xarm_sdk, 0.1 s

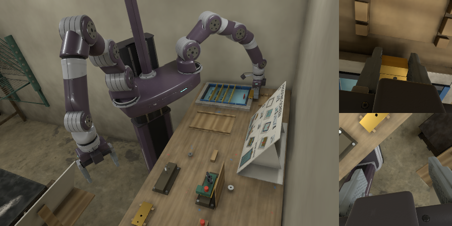R 322 -432 297, 0 0 -100, 0 -100 0, 94. L 174 604 40, 0 0 -100, 50 -87 0, 40. Base. Camera 956 -470 904, -71 39 -59, 57 81 -15
right.set_servo_cartesian([321.9, -431.6, 297.3, 180.0, 0.1, 0.0])
right.set_gripper_position(850)
left.set_servo_cartesian([173.6, 603.5, 40.2, 180.0, 0.1, 29.7])
left.set_gripper_position(359)
base.move(0.0, 0.0, 0.0)

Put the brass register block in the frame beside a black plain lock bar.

right.set_servo_cartesian([321.8, -431.8, 297.2, 180.0, 0.1, 0.0])
left.set_servo_cartesian([173.3, 604.2, 39.4, 180.0, 0.2, 29.7])
left.set_gripper_position(268)
base.move(0.0, 0.1, 0.0)
